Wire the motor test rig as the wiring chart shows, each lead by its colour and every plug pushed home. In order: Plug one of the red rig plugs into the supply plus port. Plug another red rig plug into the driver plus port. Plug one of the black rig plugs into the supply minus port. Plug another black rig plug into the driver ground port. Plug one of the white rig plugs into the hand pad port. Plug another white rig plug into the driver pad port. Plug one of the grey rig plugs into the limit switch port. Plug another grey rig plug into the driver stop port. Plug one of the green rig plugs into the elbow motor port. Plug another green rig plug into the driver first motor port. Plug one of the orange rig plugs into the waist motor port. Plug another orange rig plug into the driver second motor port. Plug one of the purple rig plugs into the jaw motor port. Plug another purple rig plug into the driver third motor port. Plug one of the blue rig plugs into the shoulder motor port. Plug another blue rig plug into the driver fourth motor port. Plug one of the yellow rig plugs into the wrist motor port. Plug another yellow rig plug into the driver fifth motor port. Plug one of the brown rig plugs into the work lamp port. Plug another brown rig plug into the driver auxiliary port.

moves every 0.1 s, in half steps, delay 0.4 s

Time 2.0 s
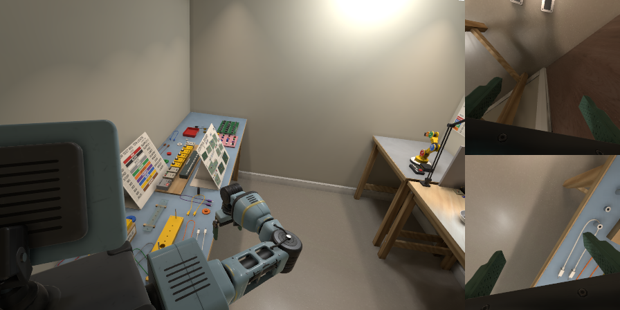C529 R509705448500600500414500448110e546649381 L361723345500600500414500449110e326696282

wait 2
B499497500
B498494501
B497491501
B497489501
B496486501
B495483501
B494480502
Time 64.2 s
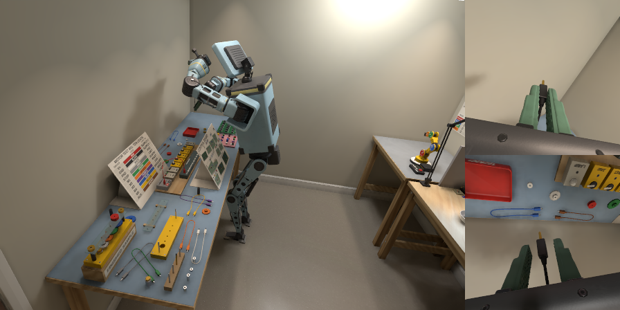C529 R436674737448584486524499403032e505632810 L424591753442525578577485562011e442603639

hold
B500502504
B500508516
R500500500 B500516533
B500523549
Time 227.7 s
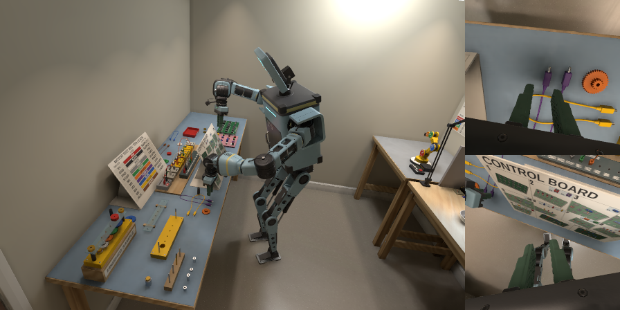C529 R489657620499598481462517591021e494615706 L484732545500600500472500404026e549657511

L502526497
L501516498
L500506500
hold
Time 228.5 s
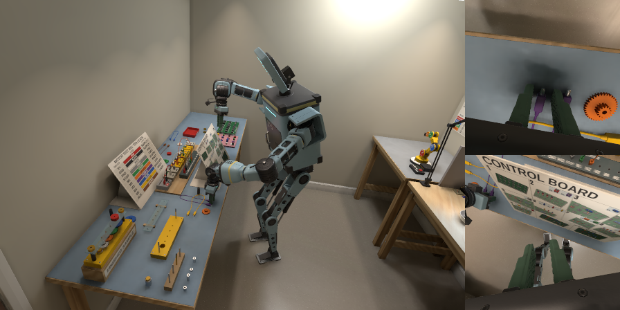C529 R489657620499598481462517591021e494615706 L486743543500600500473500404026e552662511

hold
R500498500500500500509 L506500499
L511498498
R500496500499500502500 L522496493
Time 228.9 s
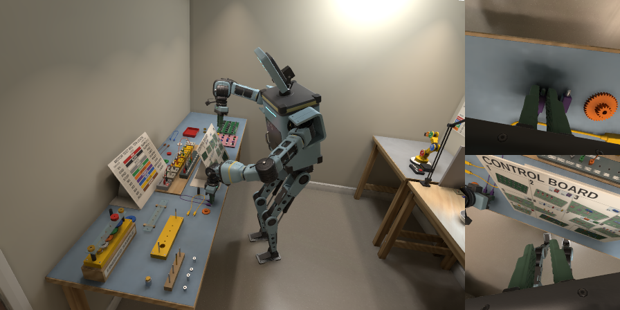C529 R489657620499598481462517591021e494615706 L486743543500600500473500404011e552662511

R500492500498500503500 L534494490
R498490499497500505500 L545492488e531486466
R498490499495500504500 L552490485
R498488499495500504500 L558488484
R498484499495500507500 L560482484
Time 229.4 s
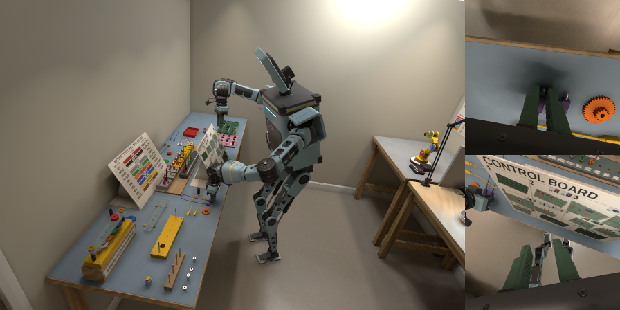C529 R489656620498598480462517591030e494615707 L490743542500600500473500404011e555662508

R498482496494500508500 L563476483
R497480493493498507500 L569468482
R497478490493496507500 L571462482
R496478488491496509500 L571460482
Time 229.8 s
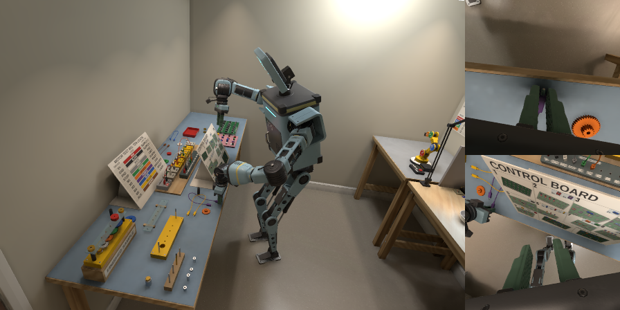C529 R489654620495597477461519590030e495614708 L501740539500600500473500404011e564658499

R496478488493498510500 L571460482
R496478488493498510500 L573460480
R498476489491496509500 L573458480
R497476490491496509500 L573460483
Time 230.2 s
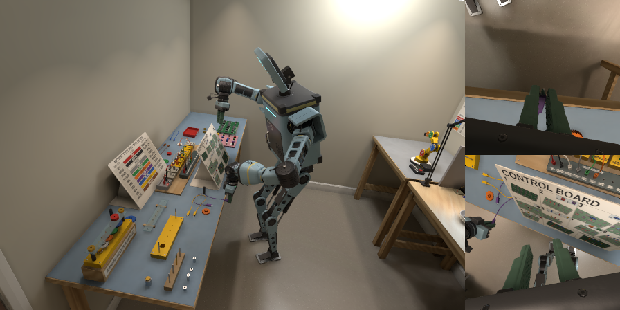C529 R488649618490595472458522588030e495613709 L516733535500600500473500404011e578653491

R497478490493496507500 L569460482
R497480490493498507500 L563464483500502500500
R497484490495498507500 L551472487
R497488493497498505500 L535482493
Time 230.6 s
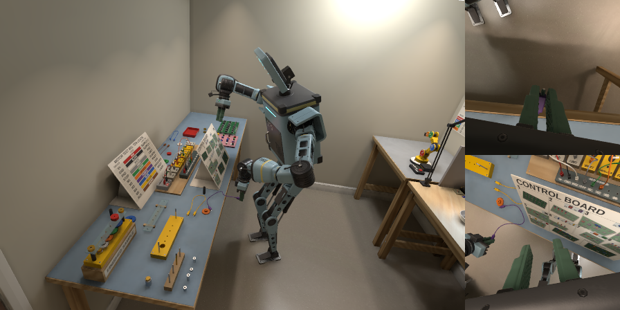C529 R487644616484593466455524586030e496611709 L532724531500600500473500404011e593646486

L521490495
L508496499
R500500500
hold
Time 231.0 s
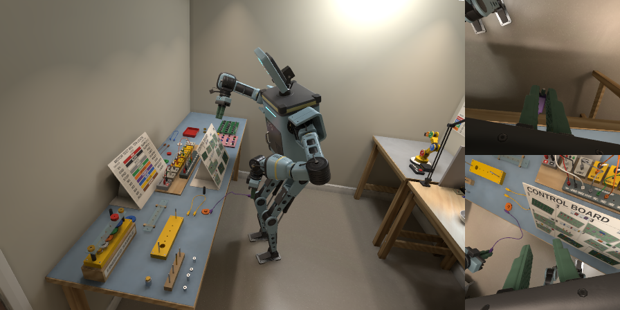C529 R487640614480590462452525584030e496610709 L544717528499600500473499404011e605640484

hold
R500498500499500502500 L492488497497504500500
R500498497 L483472493495508504500
R500496497499500502500e502494501 L470450486489516509500
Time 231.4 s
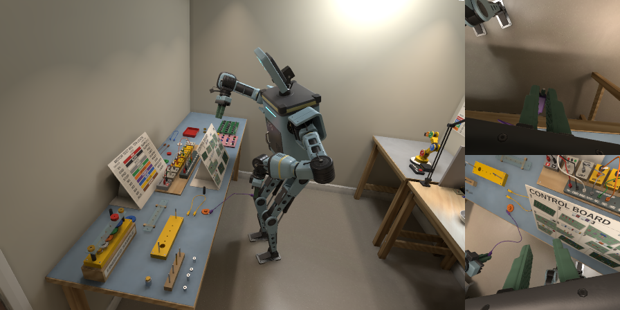C529 R486640614480590461451525584030e496610709 L546716527500600500473500404011e606639484

R499494494498498503500e502494501 L461434482485522511500
R499490494497498505500e502494501 L453422479482526515500
R499490494497498505500e502496501 L449416479482528515500
R499488494 L446410476480530515500
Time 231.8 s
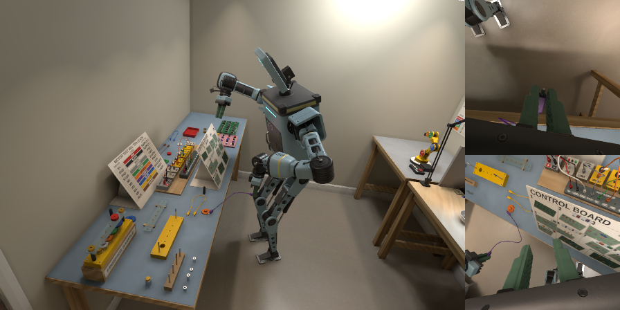C529 R486640613479589461451525584030e496610709 L544712526498600497469496405011e605638484

R497490493496498502500 L446410476480530515500
R497492493495498504500 L446410476480530515500
R499490494497498505500 L445410478481530516500e487478498
R499488494497498505500 L446410479480530518500
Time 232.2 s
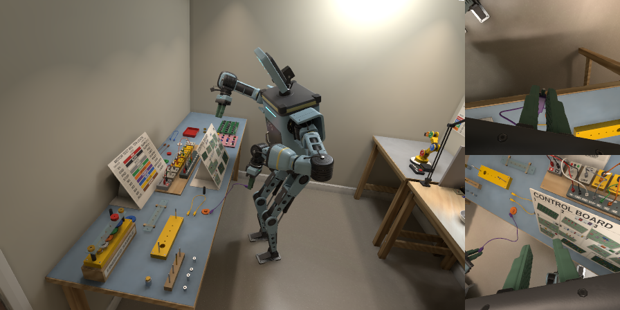C529 R486638612477588458449526582030e496609709 L533694522485598486451480415011e603635484

R500490493 L446408479478530517500
R500488493497498505500 L445408481480530515500
R497488493495498507500 L444410485481530516500
R497480490493498507500 L446410501483532520500
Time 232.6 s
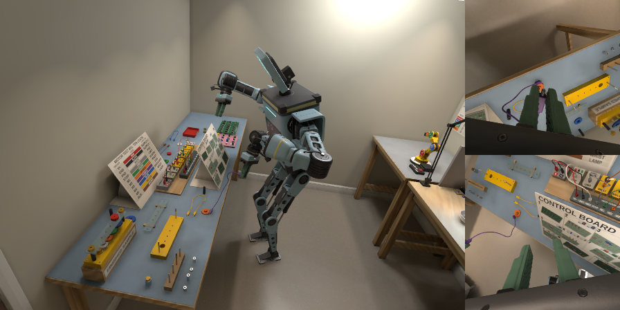C529 R486636611475586456447526581030e496609709 L521675517470593477437463432011e599631483

R496470485490496510500 L446410521488534524500
R495456479486494517500 L448412546493536527500
R494446474481492521500e505486503 L449416569496538529500e475482504
R495438472479490522500 L450416585500540532500
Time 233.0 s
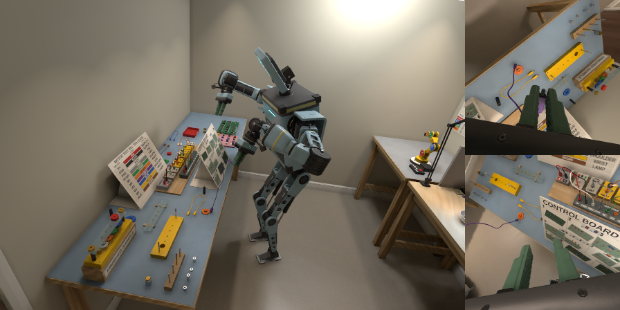C529 R486633609472584453445527579030e496608709 L510655513453584473429446454011e595628484

R495434472479490522500 L451416590501540533500
R494434471478492524500 L450416592501540533500
R494436471478492524500 L451416590501540533500
R495434472478490524500 L453414591501542533500
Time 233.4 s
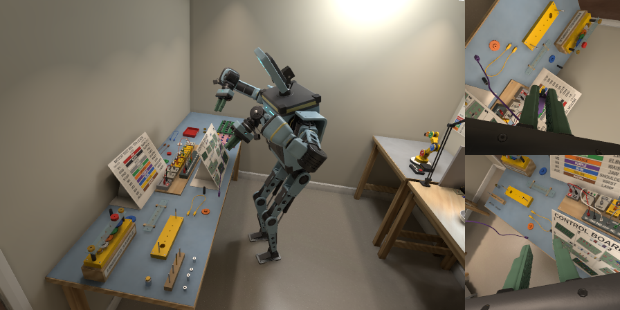C529 R484623604465574442438528573030e497605709 L498637525432571485432430476011e589624485

R495434472478490524500 L454414593501542533500e454488517
R495434472477492523500 L457414592501540533500
R495434472477492523500 L458416590501540533500
R496438475479492522500 L462424586501536530500
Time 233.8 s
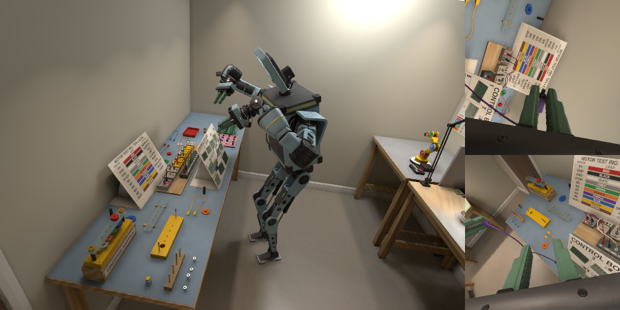C529 R483609598458557429429527564030e497604708 L488618544416553509446416494011e578622488

R497444476482492522500 L466430576502532526500
R499460484487494515500 L475446556501526520500
R500474490491496509500 L486466534502516514500
R499486494495498504500 L494484515501508508500
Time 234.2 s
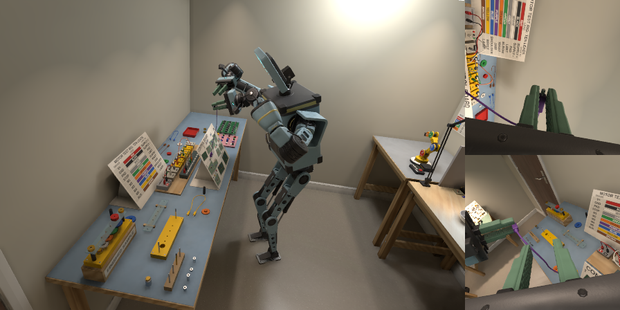C529 R482594592455537419420524555030e497604707 L478600564412532535468406507011e567620493

Re502496504
L500500500
hold
R500502500500500500500
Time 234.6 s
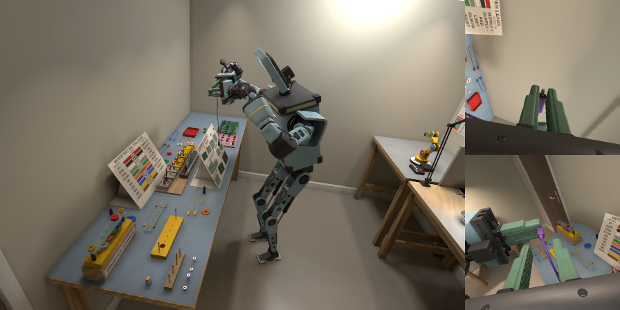C529 R482586589455525414416520550030e497604705 L474590575416521549482402510011e560620497

hold
hold
hold
hold
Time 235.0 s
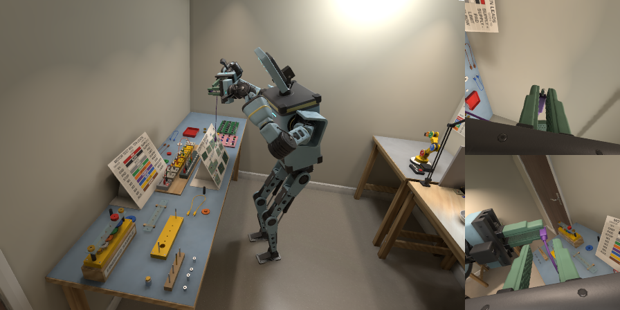C529 R482586589455525414416520550030e497604706 L474590575416520550483402511011e560620497

hold
hold
R496502492
R490504483498498499500
